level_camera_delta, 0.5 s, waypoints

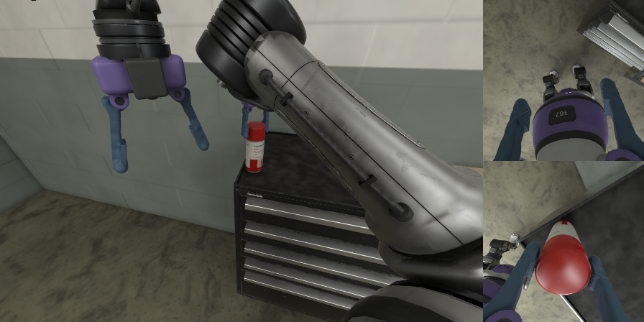R 46 249 561, 0 100 0, 86 0 50, 66. L -114 134 229, 0 100 0, 86 0 51, 100. Camera 403, 0 55 83, 100 0 0

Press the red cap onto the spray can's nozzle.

R499492500500500500490 L500501502500500500500
